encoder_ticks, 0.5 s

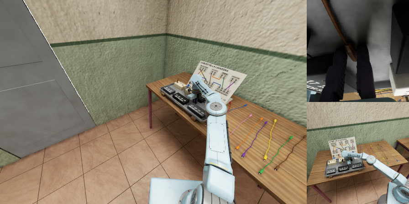R joints 24 77 73 36 154 -133 24, 721 -133 48, -22 -15 -96, 56 -83 0, 15. Torso joints 463. Base. Camera 25 190 620, 76 5 -65, 6 -100 0
2320,2925,2883,2459,3795,532,2326,15,463,0,0,2048

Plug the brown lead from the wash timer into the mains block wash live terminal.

2308,2928,2878,2441,3805,519,2327,0,463,0,0,2048
